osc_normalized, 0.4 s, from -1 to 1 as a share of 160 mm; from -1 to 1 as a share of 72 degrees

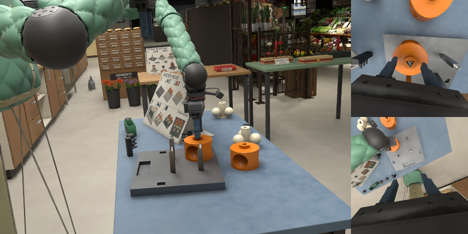R 641 -42 1319, 0 0 -100, 0 -100 0, 62. L 773 70 947, 0 0 -100, -4 -100 0, 62. Base. Camera 869 -1137 1354, -14 95 -27, 99 12 -8

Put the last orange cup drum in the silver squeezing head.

[0.230, 0.070, -0.283, 0.000, 0.000, 0.000, -0.13, 0.213, 0.380, 0.195, 0.000, 0.000, 0.000, -0.14, 0.000, 0.000, 0.000]
